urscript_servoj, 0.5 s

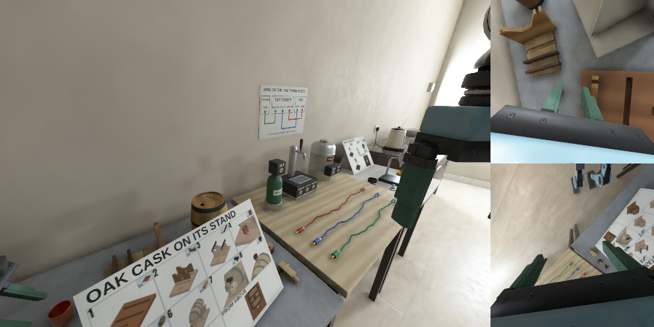R joints 6 137 50 108 -39 96 -132, 353 -247 438, 0 0 -100, 0 100 0, 110. L joints 103 98 -77 127 -86 65 -54, 399 415 186, 40 -23 -89, -91 -17 -37, 34. Torso joints 449. Base. Camera 180 0 565, 94 0 -34, 0 -100 0
servoj([0.1020, 2.3950, 0.8760, 1.8770, -0.6803, 1.6692, -2.2995]) # right
rq_move(0) # right
servoj([1.7954, 1.7059, -1.3512, 2.2131, -1.5083, 1.1375, -0.9393]) # left
rq_move(177) # left
set_torso([0.449])
set_base([0.000, 0.000, 0.0000])

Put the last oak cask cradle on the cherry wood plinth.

servoj([0.1008, 2.3957, 0.8753, 1.8756, -0.6811, 1.6699, -2.3006]) # right
servoj([1.7950, 1.7044, -1.3509, 2.2139, -1.5099, 1.1372, -0.9370]) # left
set_base([-0.015, 0.027, -0.0674])
